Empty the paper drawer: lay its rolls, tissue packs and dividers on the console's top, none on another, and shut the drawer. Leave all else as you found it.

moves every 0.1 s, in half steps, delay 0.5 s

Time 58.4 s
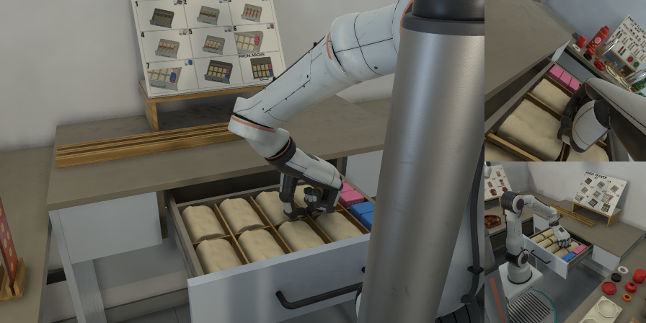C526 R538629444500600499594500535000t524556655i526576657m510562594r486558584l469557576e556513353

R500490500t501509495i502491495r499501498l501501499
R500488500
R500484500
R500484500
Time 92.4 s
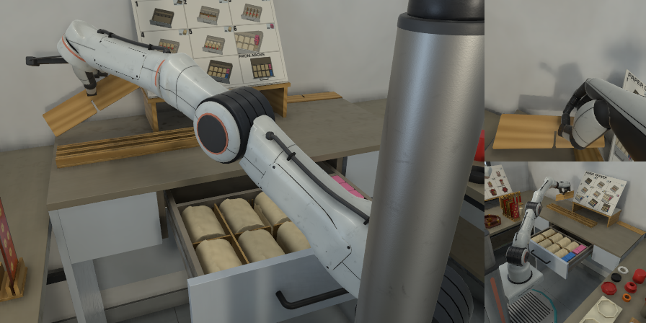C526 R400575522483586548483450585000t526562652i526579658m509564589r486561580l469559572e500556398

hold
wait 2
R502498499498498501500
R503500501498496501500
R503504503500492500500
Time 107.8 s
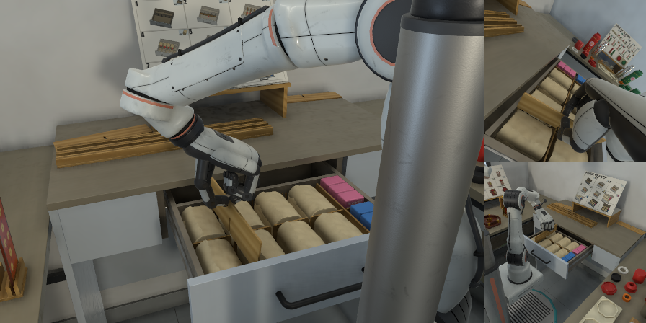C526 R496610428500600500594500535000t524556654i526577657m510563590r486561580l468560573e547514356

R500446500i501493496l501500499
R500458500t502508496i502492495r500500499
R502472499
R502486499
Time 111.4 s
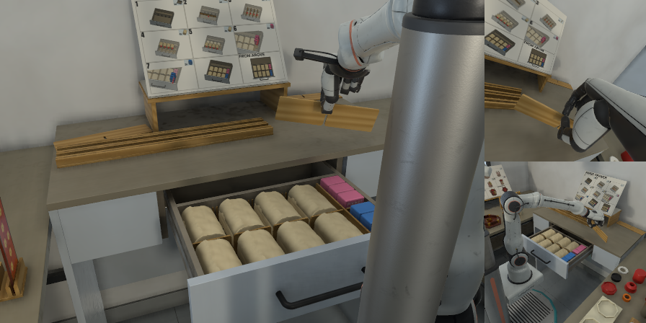C526 R556585505492594533517469593000t524556654i527576657m510564589r485561579l469560572e558513351

R511502517506496500500
R508500516508496499500
R508500516509496501500
R509502518507494502500
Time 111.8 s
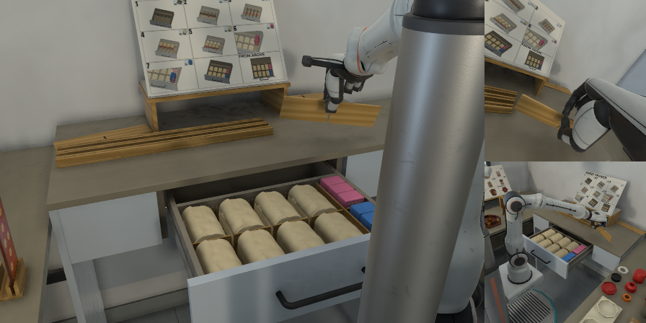C526 R558585510492592539514462592000t524556654i527576657m510564589r485561579l469560572e559513354

R510500520506494500500
R510498520508496499500i501493496
R510498520508496499500i501492496
R511498522508494499500
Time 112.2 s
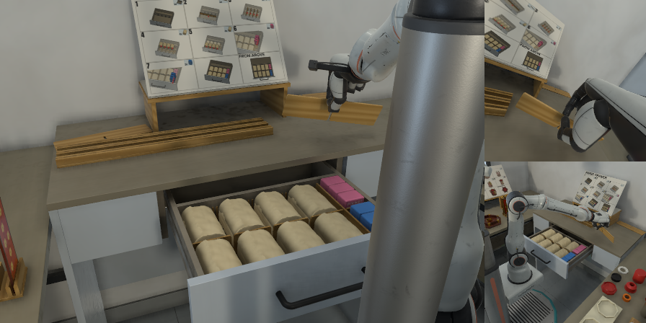C526 R561586514491590543510458590000t524556654i526576656m510564589r485561579l469560572e559513357

R513498521508494499500
R512500519509494501500i502492495
R511498522511494500500
R521504541514490499500
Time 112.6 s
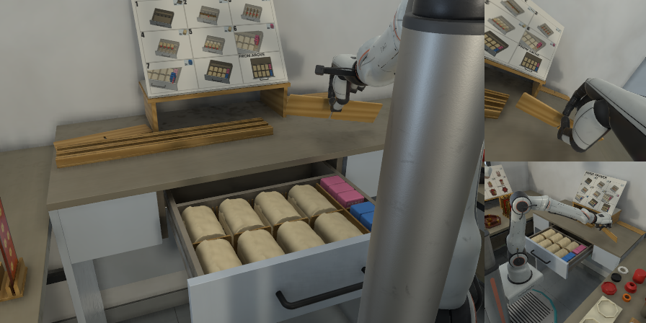C526 R563587519489588547507454589000t524556654i526576657m510564589r485561579l469560572e560514361

R532506560521484498500
R538510573525482499500
R535510578525482499500
R520512578519486499500
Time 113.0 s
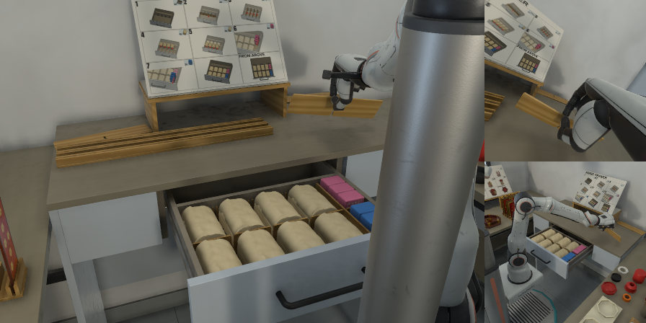C526 R565587524487585551502449586000t524556654i527576656m510564589r485561579l469560572e561515366

R501510573513492501500
R485508571509496501500
R475508568
R472506565
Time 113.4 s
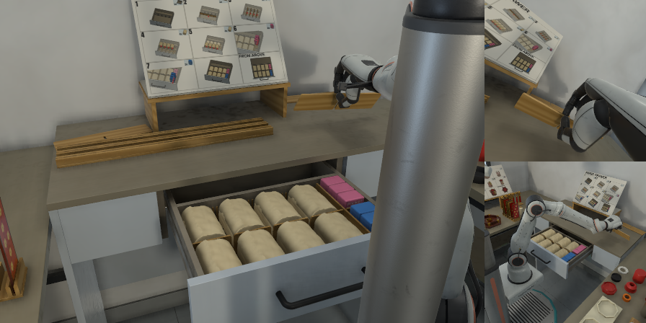C526 R570588536483578560493439579000t525556654i527576656m510564589r485561579l469560572e566519380

R473506558
R477506550
R479506540
R484504530
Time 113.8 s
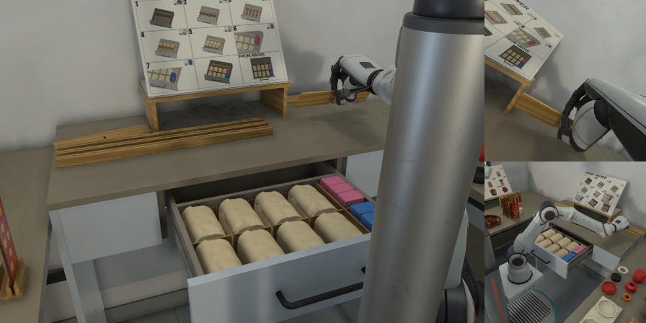C526 R571591555478573565487432572000t525556654i527576656m510564589r485561579l469560572e571528396

R489502522
R491500516i501492496
R495500509t502507497i501493497
R497500503t501504498i500496498
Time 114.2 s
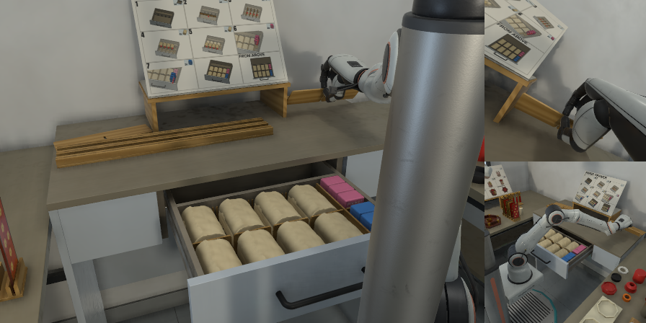C526 R566593568478573565487432572000t525556654i527576656m510564589r485561579l469560572e570535407

Ri500497498
Rm499500501l501500501
R499496498r500500501
hold
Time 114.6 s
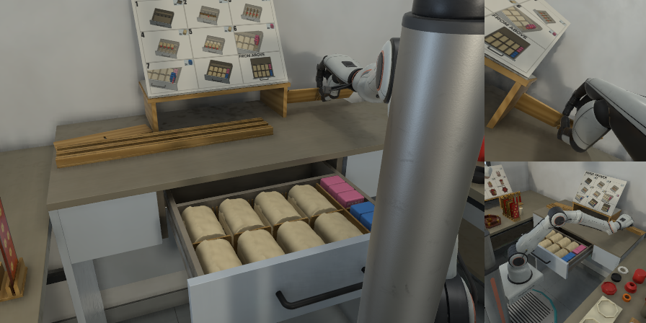C526 R564594573478572566487431571000t524556654i527576656m510564589r485561579l469560572e570539411

R499500498
R497504499
R498506501
R500506500
R499506498
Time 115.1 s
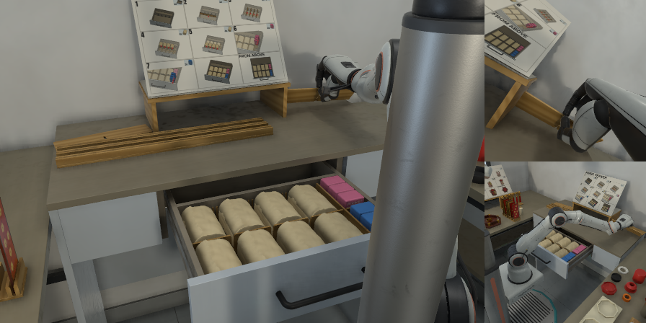C526 R564594573478572566487431571000t524556654i526577657m509564590r486561580l469560572e570540412

R499506498
R497506499
R497506499503500501500
R497506499
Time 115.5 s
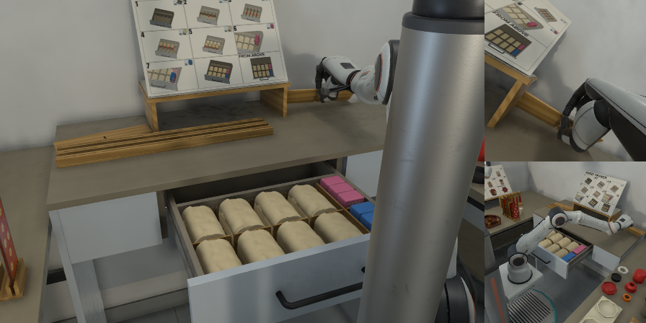C526 R563595574478572566487431571000t524556654i526577657m509564590r486561580l469560573e570540412

R500506500
R500504500
R500504500
R499502498
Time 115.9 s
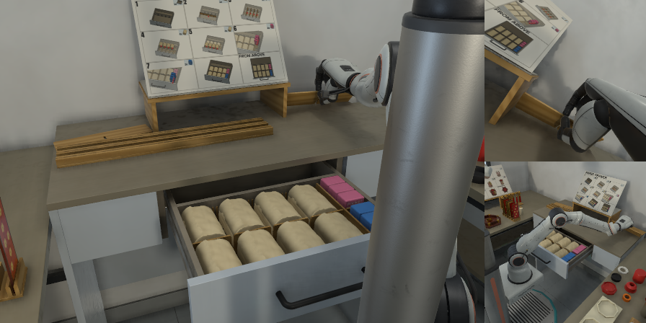C526 R563597574478572566487431571000t524556654i526577657m509564590r486561580l469560573e570541413

hold
hold
hold
hold
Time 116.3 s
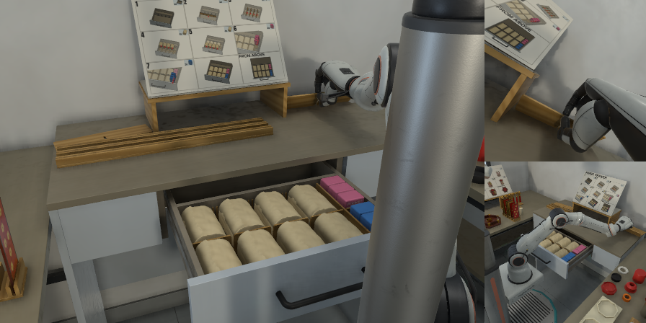C526 R563599574478571567487430570000t524556654i526577656m509564590r486561580l469560573e570542414

hold
R499496496
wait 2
R499498498
hold
Rt501502499i501497499
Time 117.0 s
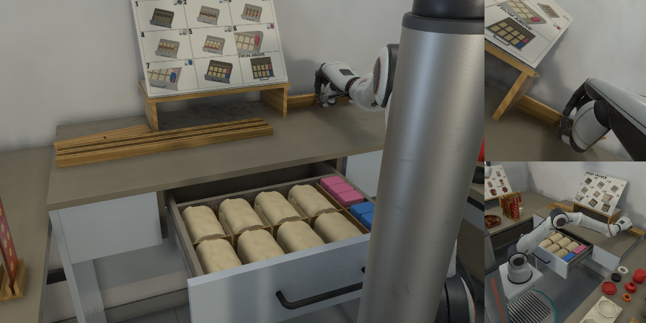C526 R563599574478571567487430570000t524556654i526577656m509564590r486561580l469560573e570542414

R499500498t500501500i500499500
R499502496t500499500i500501500
R500504494t500499500i500502500
R501504491t500498499
R504500488t500497500i499503500
R507498484t500495500i499506500m500499504r500499502l500499502
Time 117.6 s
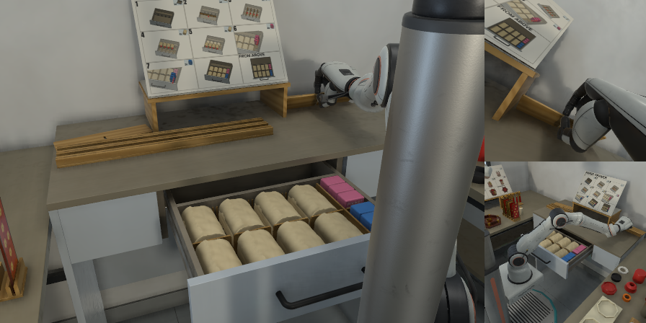C526 R563599574478571567487430570000t524556654i527577657m509564590r486561580l469560573e570542414

R507498480t500495500m500496506r500497505l501497507
R508496476m500499505r500495506l500498504
R510486466t500499500m500497506r500496506l501497505
R514476458m500498506r500498505l501498504
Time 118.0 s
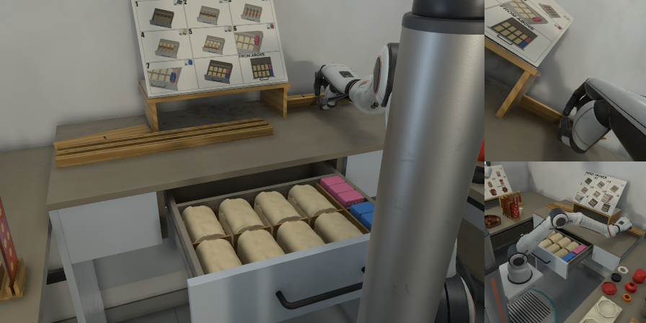C526 R563601573478571567487430570000t524554654i526579657m509564590r486561580l469560573e570542413

R515470455m500498505l501498504
R515470455m500500503r500500503l501500503
R516472453m500501503r500501502
R514476458r500501502l500501502
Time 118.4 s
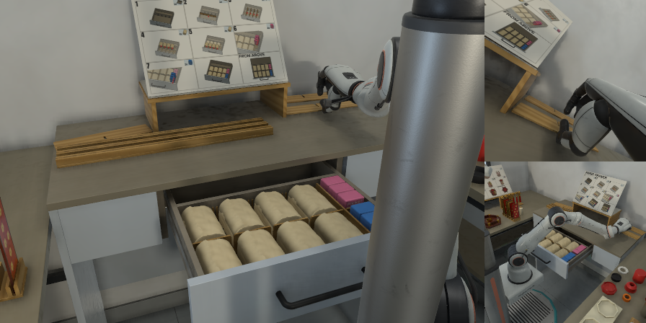C526 R565600569478571567488430570003t524548654i525585657m509562596r486557586l469557578e570539411

R506486478m500501502r500501502
R502496493m500502502
hold
hold
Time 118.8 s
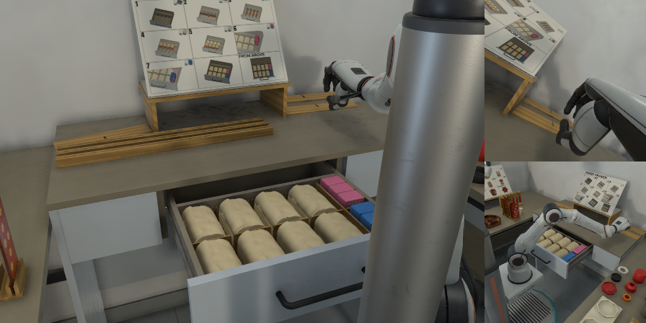C526 R568594559478571567488430570002t524549654i525585657m509559602r486556591l470555583e570532403

Rm500501501
hold
R499492498e500494500
R499478498e500480500
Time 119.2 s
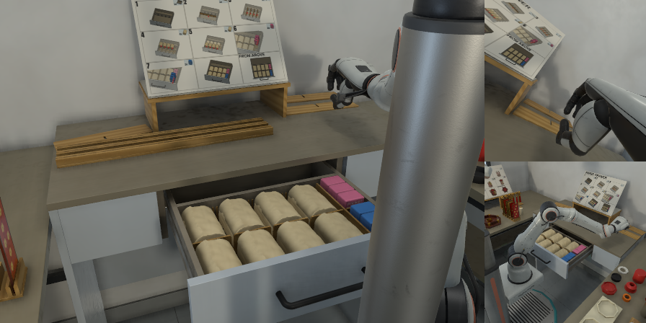C526 R569592555478571567487430570003t524548654i525585657m509561604r486557593l470556584e571529398

R499462498e500466500
R499448498e499458498
R499446496e499456496
R499452496e499458498
R499458498e500460500
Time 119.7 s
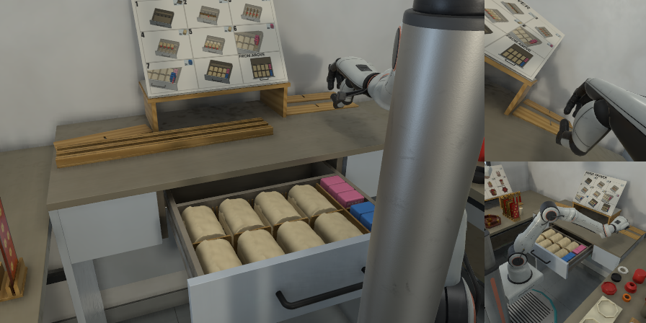C526 R570591555478571567487430570004t524548654i525585657m509562605r486557593l470556584e571528398

R501462497e501462502
R501464497e501462502
R501474497e502466506
R499488498
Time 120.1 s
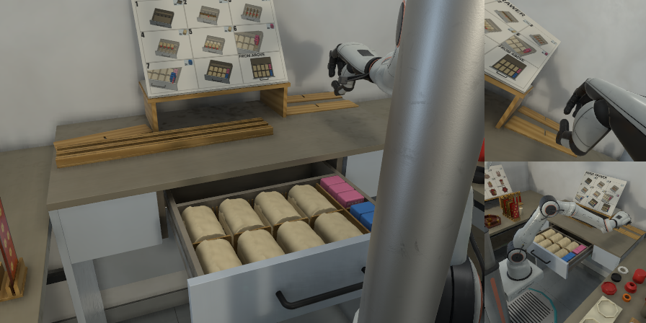C526 R569580555478571567487430570004t524549654i525585657m509562605r486557593l470556584e570520398

hold
hold
hold
hold
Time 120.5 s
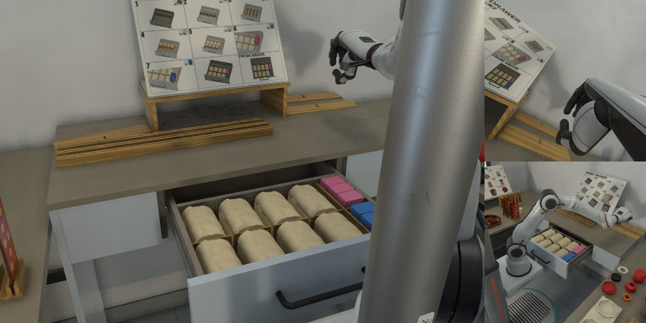C526 R570573555478571567487430570004t524549654i525585657m509562605r486557593l470556584e570511398

Rt500500501i499500501
Rt501493508i498509510
Rt500474520i496531520
Rt501454521i495551517
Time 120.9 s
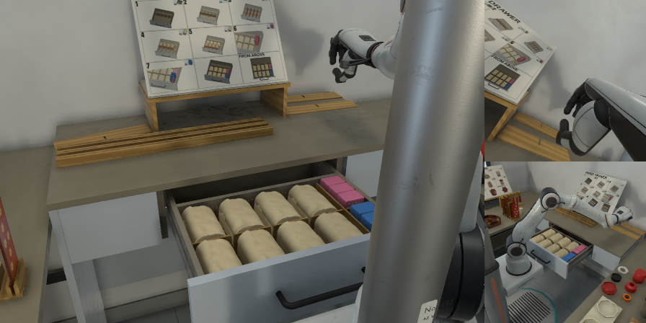C526 R569572555478571567487430570004t524549654i525585657m509562605r486557593l470556585e571509398

Rt499452512i498544508
Rt498466501i501524500
Rt497484498i502512498
Rt498492498
hold
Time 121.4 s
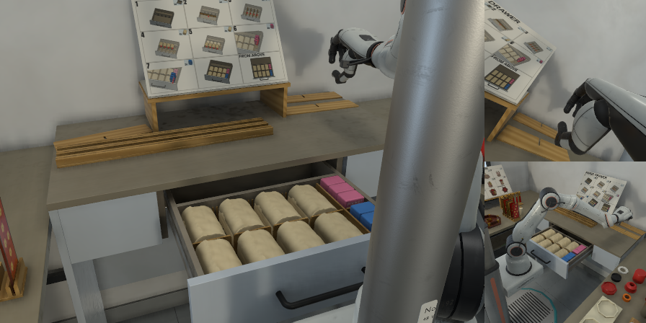C526 R570572555478571567487430570021t525538665i523599670m509562606r486557593l470556585e571509398

hold
R499498492499496498500t500507501i500495501
R500500483498494494500t500513501i500490501
R502504471496488491500t500515501i500489500
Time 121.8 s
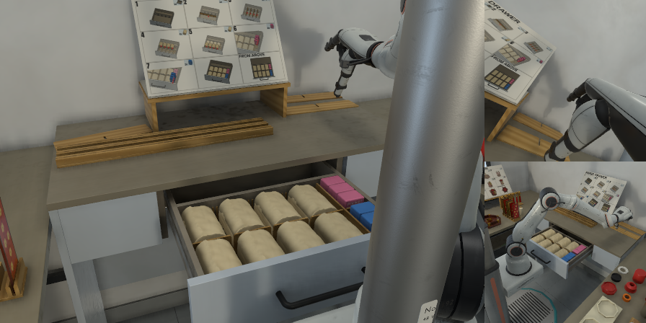C526 R570572555478571567487430570094t522488676i521645677m509562606r486557593l470556585e571509398

R500508461495482487500t500512500i500492499
R501512452492478484500t499512500i499492499
R500512446491474482500t499512500i499488500
R498514441491472482500t500512500i500488500
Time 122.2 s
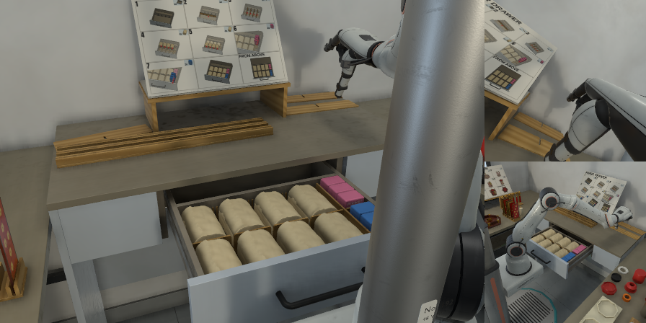C526 R569572554478572566485431570090t522489676i522640679m509562606r486557593l470556585e571509398

R498516441491472482500t500510500i500488500
R497514443488472481500t500502500i500497500m500500499
R499512442488474481500t500499500i500499500m500499500
R499514442488474481500i500499500
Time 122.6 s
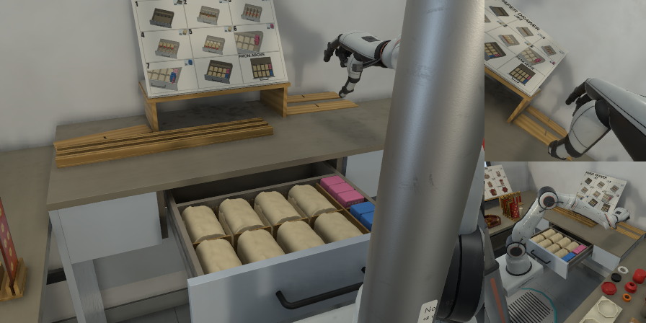C526 R569575545477577560469436570067t521507677i521628678m509562606r486557593l470556585e572507395

R499514444489472483500t501505500i501493500m500500499r500500499l500500499
R500516446489472483500t500502500i500498500m500501500r500500501l501500500
R500514446488472481500t500503500i500497500r500501500
R498512445488472481500i500502500m500500501r500500501
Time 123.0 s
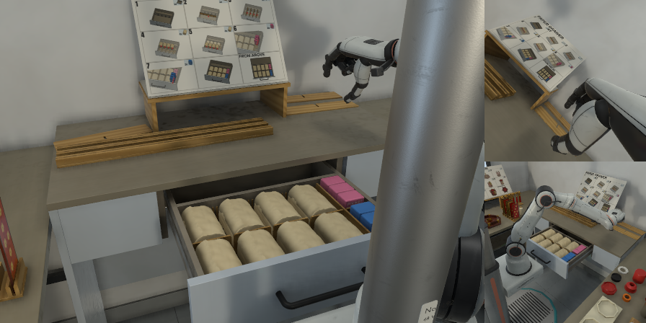C526 R569579533478584551446447565051t521516677i521616678m509562605r486557594l470556585e573505391

R499512442490472480500i500501500
R497514443489472483500
R495516444487472484500
R498518445488472485500
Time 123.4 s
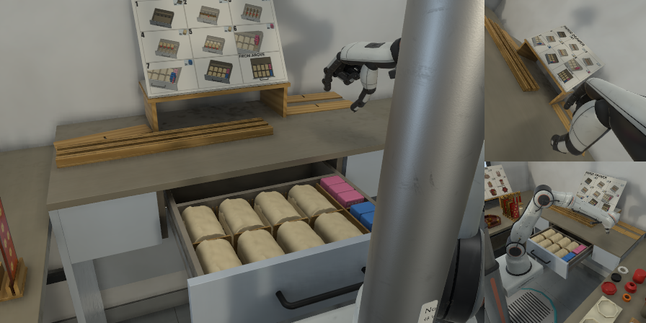C526 R569583520482589541428459556048t522518677i522613678m509562605r486557594l470556584e574504388

R497518443489470487500
R497520439487468490500
R495520439487468490500
R495520439486468491500
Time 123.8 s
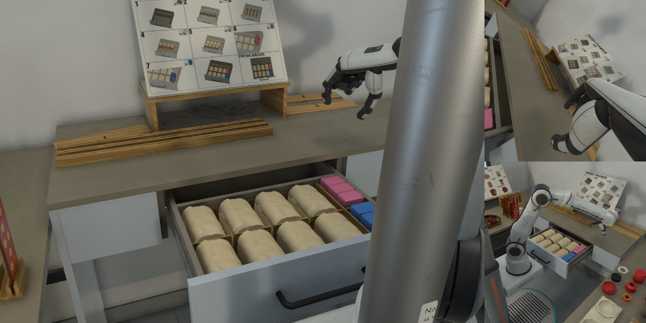C526 R569586508487594532413474542047t521519677i521613678m509562606r486557594l470556585e573502386

R495520439486468491500
R495520439486468493500
R495520439486468493500
R495522439487468490500
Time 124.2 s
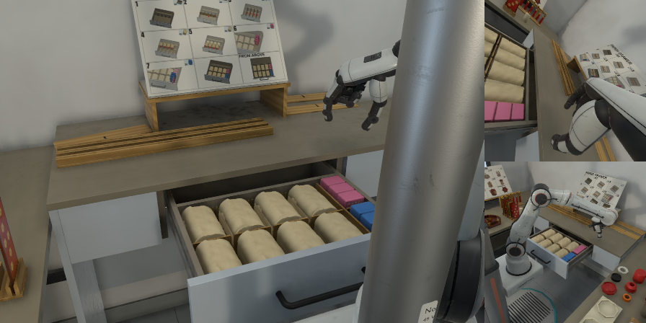C526 R568591495490597523404485522047t521519677i521613678m509562606r486557594l470556585e573502385

R495524439487470490500
R495528438486470493500
R495534439488472492500
R496544448491476493500
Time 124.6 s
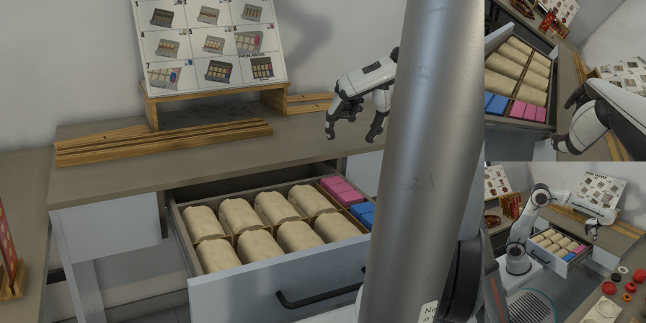C526 R567596481493599514400493500047t521519677i521613678m509562606r486557594l470556585e572502386

R498550456492482497500
R498548468493488498500
R501540480496492500500
R501530491
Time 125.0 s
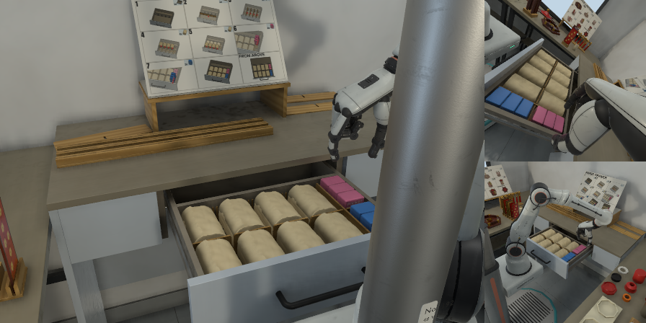C526 R567602467497600505403499477047t521519677i521613678m509562606r486557594l470556585e570501385

R499522496
R497514499
R499508498
hold
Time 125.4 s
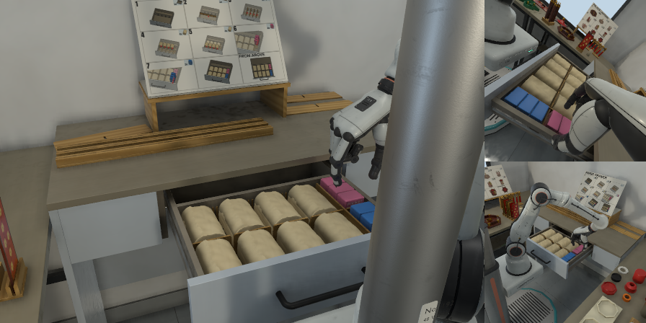C526 R567612459500600501406500466047t521519677i521613678m509562606r486557594l470556585e570502386

hold
hold
R499500498
R499506498
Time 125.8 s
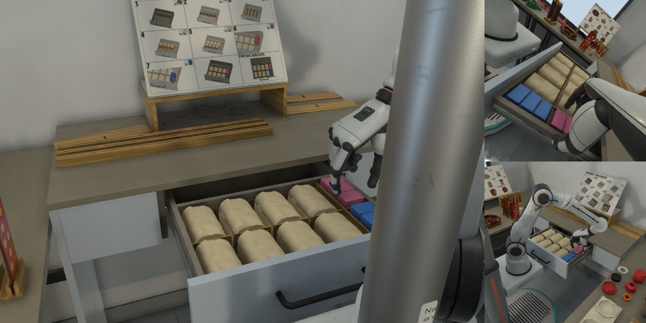C526 R566617458500600500406500465047t521519677i521613678m509562606r486557594l470556585e570503388

R499510498
R500508496
R500508496
R501508497
R502508499500502500500
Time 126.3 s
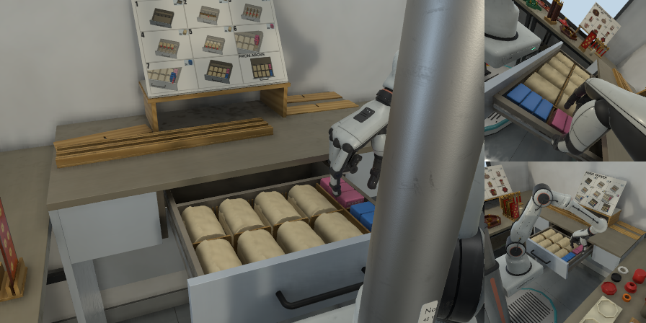C526 R566617458500600501406500465047t521519677i521613678m509562606r486557594l470556585e570503388

R502506499
R501504497
R499504498
R499504498
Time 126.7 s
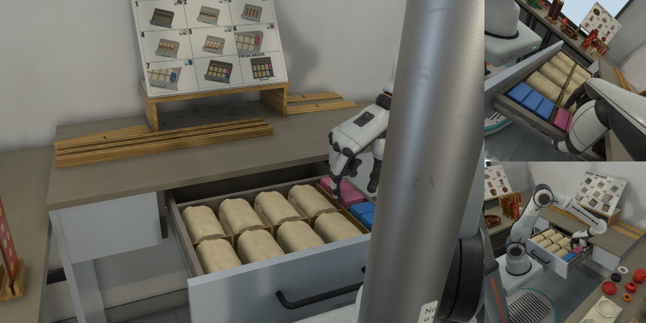C526 R567620458500600500406500465047t521519677i521613678m509562606r486557594l470556585e571503389

R499506498
R499506498
R499504498
R501502497
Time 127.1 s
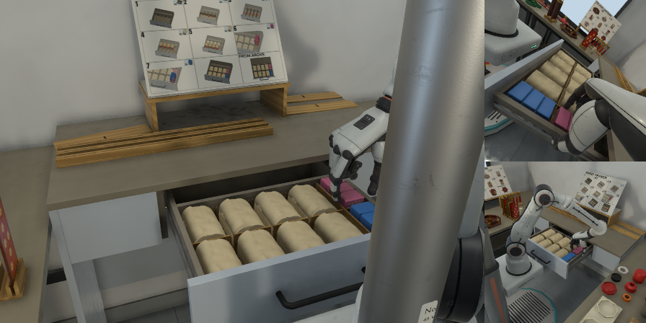C526 R567621458500600500406500466047t521519677i521613678m509562606r486557594l470556585e571504390

hold
hold
hold
R502500499
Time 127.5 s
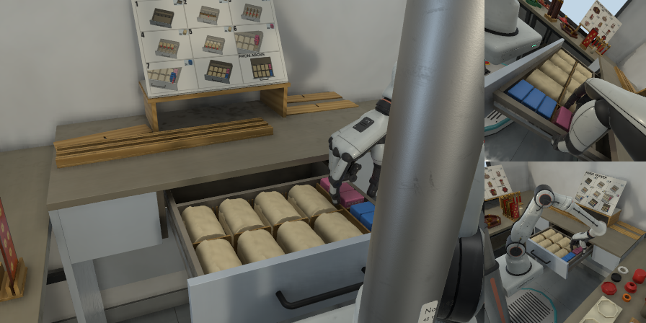C526 R567623458500600500406500466047t521519677i521614678m509562606r486557594l470556585e571504391

R503500501
R504500500i500499500
R506500500
R507500502501498497500
R507500502i500496500
R505500502
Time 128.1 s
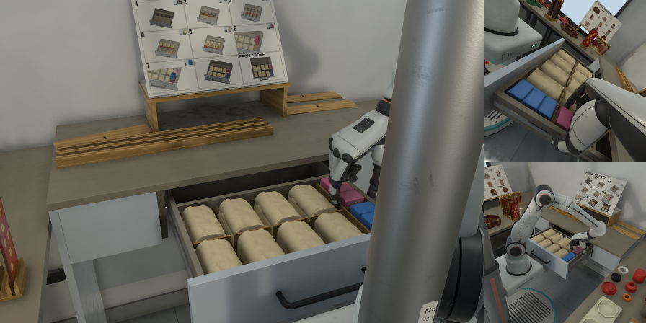C526 R567623458499600500406500466048t521519677i521614678m509562606r486557594l470556585e571504391

R508500503i501494500
R499500498500500500500i501493500
Ri501493500
Ri500495500
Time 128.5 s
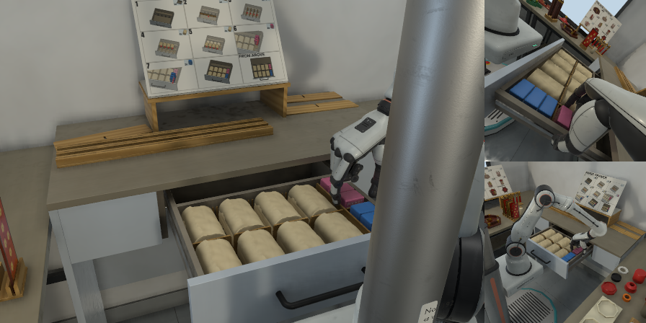C526 R568623458500600500406500465049t521519677i521617678m509562606r486557594l470556585e572505391

R499502498501500497500
hold
R502502499i501498500
hold
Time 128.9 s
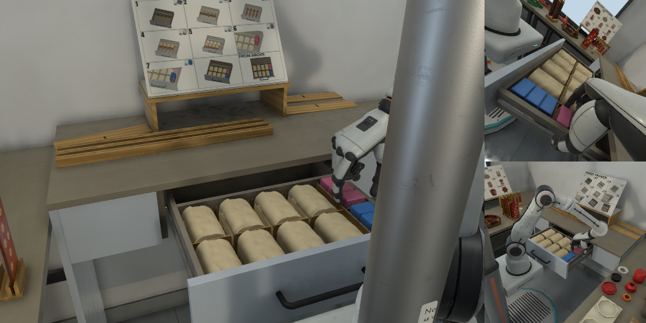C526 R568623458499600500406499465047t521519677i521614678m509562606r486557594l470556585e572505391

hold
R499500498i501498500
R502500499
Ri501499500
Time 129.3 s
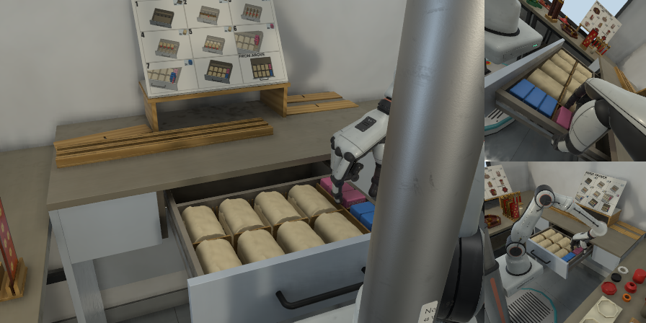C526 R568623458499600500406500465046t521519677i521612678m509562606r486557594l470556585e572504391

hold
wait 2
Ri500499501
R502498499
hold
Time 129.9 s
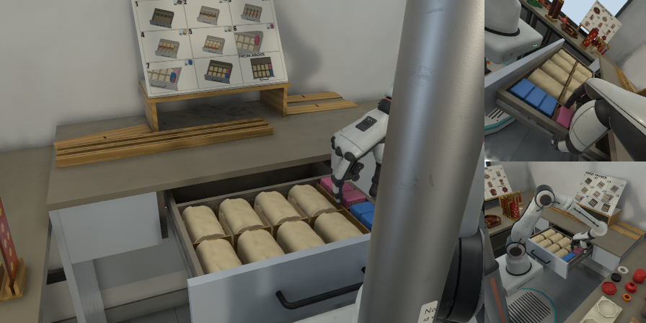C526 R568622458500600500406500466047t521519677i522613678m509562606r486557594l470556585e572505391

R502496499
hold
R499494498i500498499
R500492500
R502492499
R502494499
R502494499i500497500
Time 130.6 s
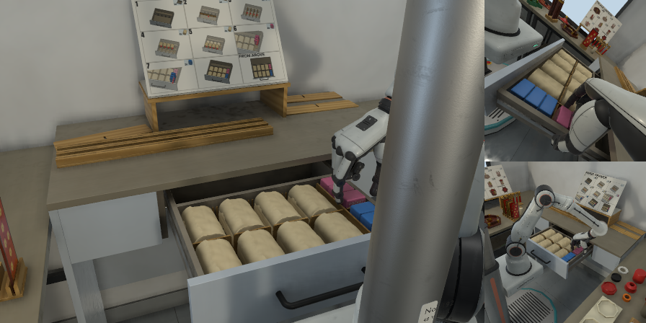C526 R569622458500600500406500465047t521519677i522614679m509562606r486557594l470556585e572504391

R502494499
R502494499
R500494500
R502494499i500496500
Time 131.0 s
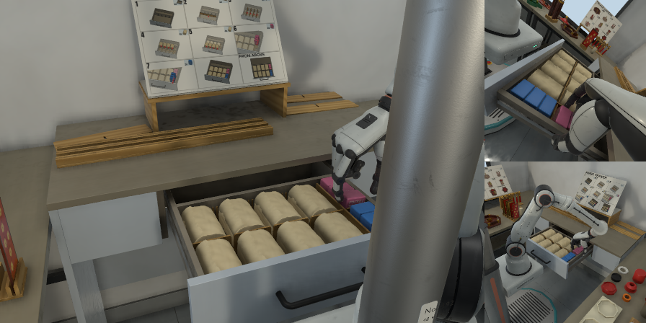C526 R569621458500600500406500465047t521519677i522614678m509562606r486557594l470556585e571504390

R501494497
R501494497
R502494499i500495499
hold
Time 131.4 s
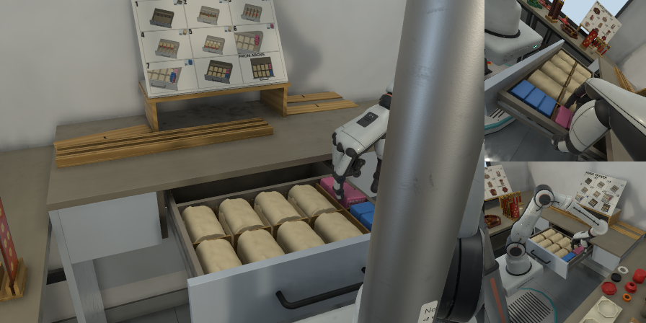C526 R569620458500600500406500465048t521519677i521615678m509562606r486557594l470556585e571504390

hold
Ri500496500
hold
R499498498t500503500i500498500
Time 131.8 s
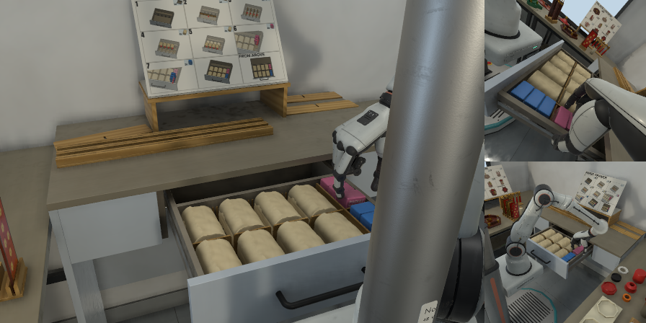C526 R569619458500600501406500465047t521519677i521614678m509562606r486557594l470556585e571504389

Rt500505500i500501500
R495498498501500497500t500505500
R492498497t500501500i501499501
R489496494502500495500t500503499i501494500m500500499r500500499l500500499
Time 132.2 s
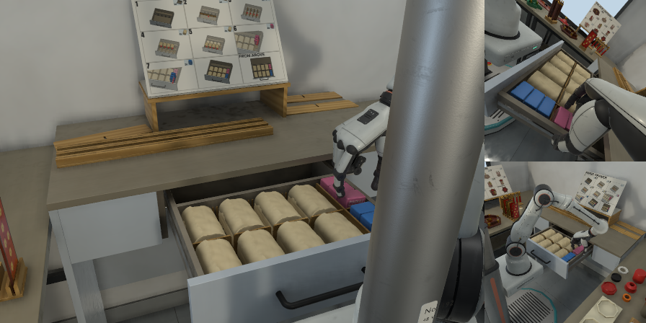C526 R569618459500600500406500465047t521519677i521614678m509562606r486557594l470556585e571504389

R489496494502500495500t500502500i500498500m500500499r500501500l499500500
R487496494502500495500t500501500i500499500m499500500
R490500496502500495500t500506500i500494500m500500499r500500499l500500499
R491504495504500494500t500501500i500498500m500500501r500499500l501500500
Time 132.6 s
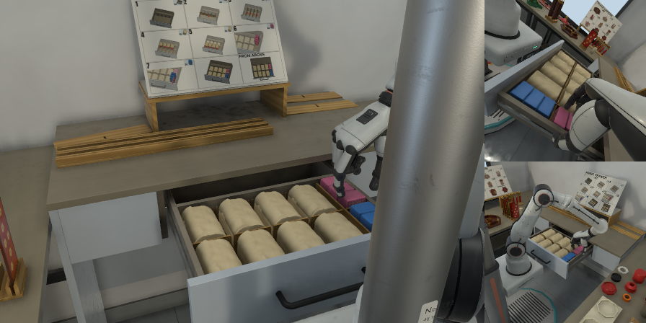C526 R568618459501600501406501465042t521524677i521612678m509562606r486557594l470556585e571503389

R494504496504500494500t500504500i500496500m501500500r500500499
R497504497502500495500t500498500i500501500m500500501r500500501
R497502497t500498500
R497500499
